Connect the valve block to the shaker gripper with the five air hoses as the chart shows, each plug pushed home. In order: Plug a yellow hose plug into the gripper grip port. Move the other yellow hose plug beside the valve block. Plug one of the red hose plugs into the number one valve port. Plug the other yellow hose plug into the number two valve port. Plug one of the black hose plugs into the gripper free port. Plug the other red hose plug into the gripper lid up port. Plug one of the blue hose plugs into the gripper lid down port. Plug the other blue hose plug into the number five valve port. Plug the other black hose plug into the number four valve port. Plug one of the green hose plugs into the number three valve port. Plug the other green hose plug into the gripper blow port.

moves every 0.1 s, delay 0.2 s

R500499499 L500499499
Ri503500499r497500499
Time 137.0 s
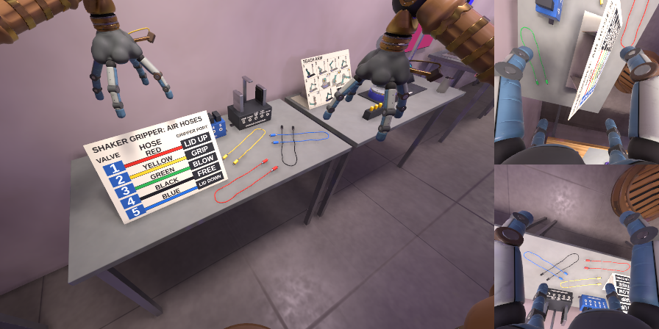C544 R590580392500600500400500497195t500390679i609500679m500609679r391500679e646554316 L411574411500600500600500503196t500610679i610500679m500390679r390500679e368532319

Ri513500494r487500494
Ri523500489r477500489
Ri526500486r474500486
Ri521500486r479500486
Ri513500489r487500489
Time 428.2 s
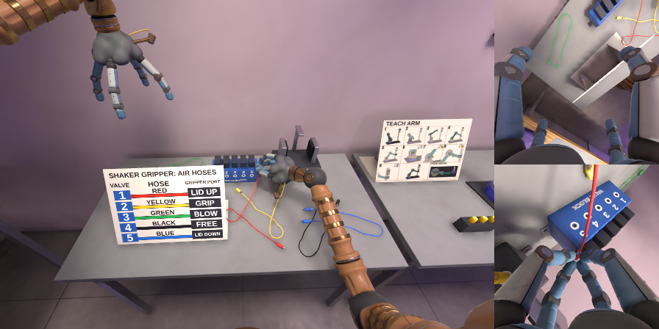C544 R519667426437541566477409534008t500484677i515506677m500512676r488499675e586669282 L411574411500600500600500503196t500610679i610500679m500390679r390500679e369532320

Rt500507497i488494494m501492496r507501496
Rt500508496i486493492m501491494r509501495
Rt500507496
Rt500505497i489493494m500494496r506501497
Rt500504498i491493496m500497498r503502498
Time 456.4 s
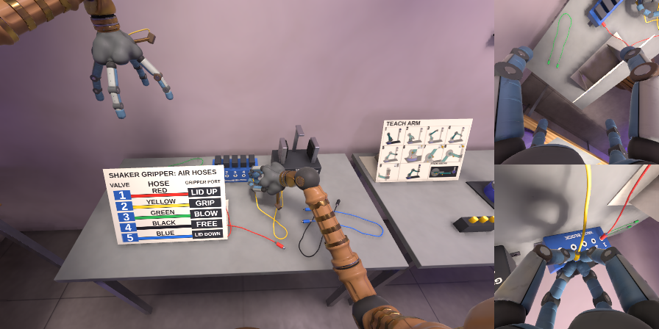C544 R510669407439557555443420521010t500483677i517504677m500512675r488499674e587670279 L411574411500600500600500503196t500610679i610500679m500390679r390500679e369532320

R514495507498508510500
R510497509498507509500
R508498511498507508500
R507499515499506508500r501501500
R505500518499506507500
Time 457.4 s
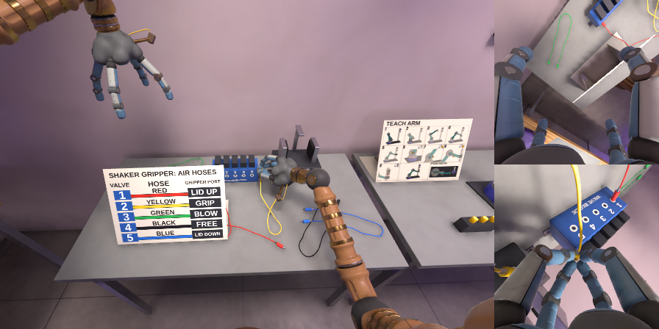C544 R521666422438543566477410537009t500483677i517504677m501512674r489499674e587670279 L411574411500600500600500503196t500610679i610500679m500390679r390500679e369532320

Rt500503499i495495498m499501501r499501501
hold
Ri494495497
hold
hold
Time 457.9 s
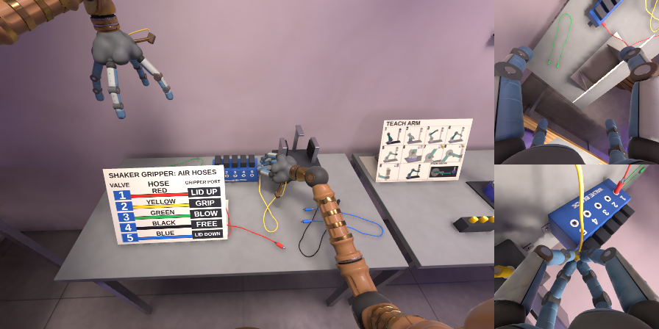C544 R521665425439542567478410537009t500483678i517505677m500512675r489499675e588669281 L411574411500600500600500503196t500610679i610500679m500390679r390500679e369532319

R500500499
R499501500
R499501500
R499501501
hold
R500500500
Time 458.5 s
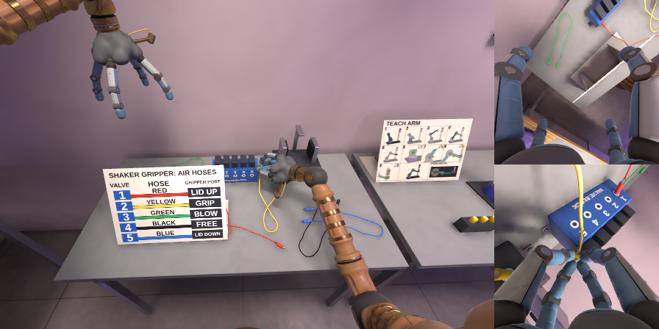C544 R520666425439542567478410536010t500483678i517505677m500512675r488499675e588669281 L411574411500600500600500503196t500610679i610500679m500390679r390500679e369532319

R500500499
R500500499
R499500499
R499501499
R499501499
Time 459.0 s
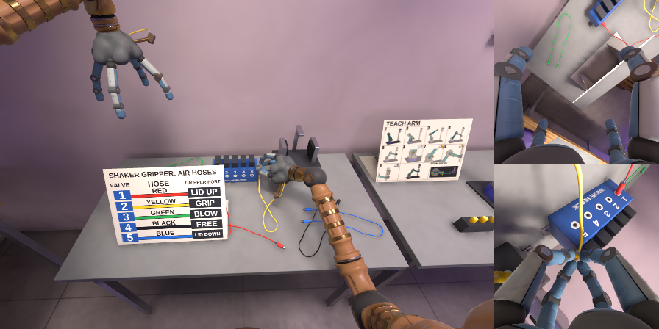C544 R519667426439542567478410536010t500483678i516505677m500512675r488499675e588669282 L411574411500600500600500503196t500610679i610500679m500390679r390500679e369532319

R499501499t500505497i492495496m500497498r502501498
R499501499t500506497i490495495m500495497r505501497
R498501499t500507496i489495494m500493496r506501496
Rt500508495i487495492m500492495r508501495
Rt500509494i485494491m500490494r509501494
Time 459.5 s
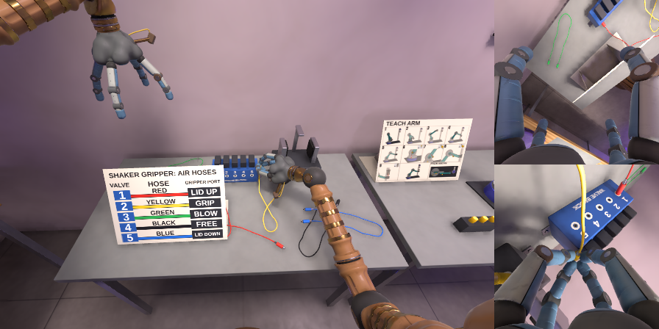C544 R519667426439542567478410536008t500484677i515506677m500512674r489499674e587669282 L411574411500600500600500503196t500610679i610500679m500390679r390500679e369532320

Rt500510495m500490494
Ri485494491r509501495
Rt500509495
Rt500506496i489494494m500495497r504502497
R498501499t500504498i492494496m500499499r501502499
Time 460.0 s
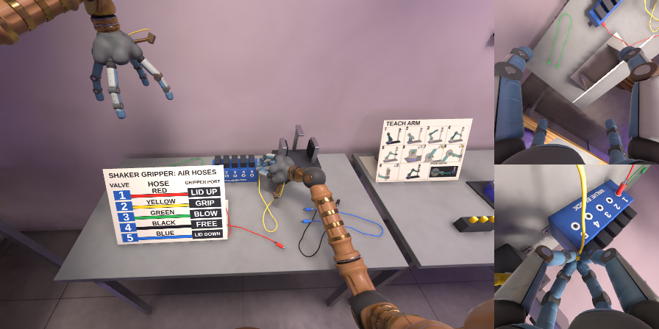C544 R519667426439542567478410536005t500485677i515506676m500510673r491498673e587669282 L411574411500600500600500503196t500610679i610500679m500390679r390500679e369532320

R497501499t500502498i494494497m500501500r499502500
Rt500501499i496494498m500502501r498502501
R497502499t500501500i497493499m500502502r498501502
R496503498t500501500i498494499m500502501r498501501
Ri499494500m501502501r498501501
